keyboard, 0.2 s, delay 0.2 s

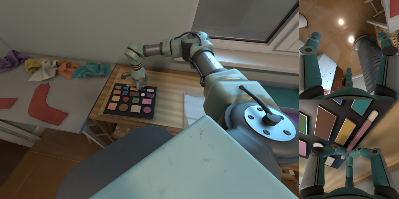R -56 568 518, 9 100 -1, 12 0 99, 5, tips 0 -16 133, 5 5 131, -7 5 132. L -646 257 -24, 0 100 0, 20 0 98, 142, tips 0 82 147, 71 -41 147, -71 -41 147. Base. Head -34 54. Camera 599, 0 81 58, 100 0 0

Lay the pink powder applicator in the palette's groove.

R> f2 j1 x5
